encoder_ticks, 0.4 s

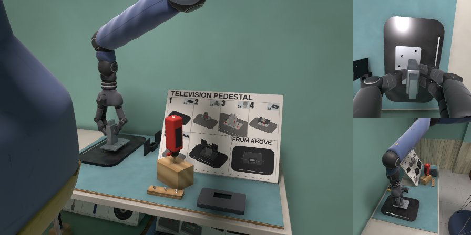R joints 90 7 -111 70 -69 7 77, 872 71 919, -1 2 -100, 22 97 2, 18, tips 0 -20 176, 15 20 177, -15 20 177. Torso joints 830. Base. Camera -116 -339 1290, 95 13 -29, 13 -99 -1
3069,2126,787,2840,1262,2133,2924,18,0,-20,176,15,20,177,-15,20,177,830,0,0,2048

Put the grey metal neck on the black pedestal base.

3066,2122,784,2834,1263,2126,2922,3,0,2,166,15,3,170,-15,3,170,830,0,0,2048
